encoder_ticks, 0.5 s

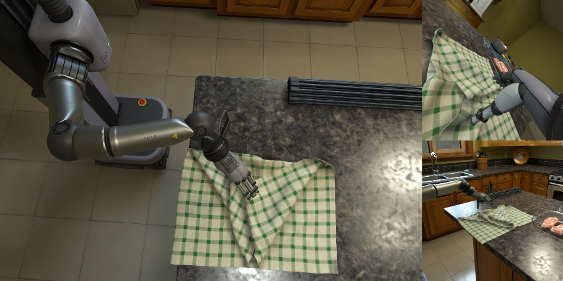R joints 142 59 39 86 -113 -65 73, 586 -421 1007, 21 -15 -97, 68 -68 25, 81, tips 12 -11 103, 18 89 104, 3 90 105, -10 90 102. Torso joints 660. Camera 519 -581 1767, -2 32 -95, 100 7 0
3669,2719,2493,3029,760,1312,2877,81,12,-11,103,18,89,104,3,90,105,-10,90,102,660

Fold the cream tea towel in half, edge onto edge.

3594,2736,2552,2850,1032,1447,2403,81,12,-11,103,18,89,105,3,90,105,-10,89,102,660
